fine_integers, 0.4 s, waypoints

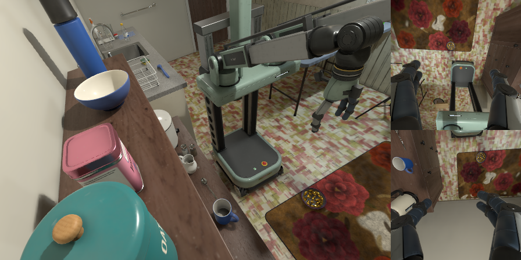R 685 -199 1262, 5 1 -100, 1 100 1, 87, tips 0 -55 146, 12 48 147, -12 48 147. L 683 170 1268, 0 0 -100, 0 -100 0, 126, tips 0 75 145, 12 -74 147, -12 -74 147. Camera 934 -685 1715, -69 20 -69, 43 89 -17
68531,-19891,126215,152,30884,93,8665,0,-5549,14585,1151,4826,14682,-1151,4826,14682,68284,17024,126811,31415,1,-12,12610,0,7515,14544,1151,-7409,14652,-1152,-7409,14653

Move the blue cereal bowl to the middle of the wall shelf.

68386,-24899,129758,378,29962,175,5869,0,-4223,14586,1151,3306,14680,-1152,3306,14680,68290,17022,126826,31419,1,-3,12610,0,7515,14544,1151,-7409,14652,-1152,-7409,14653
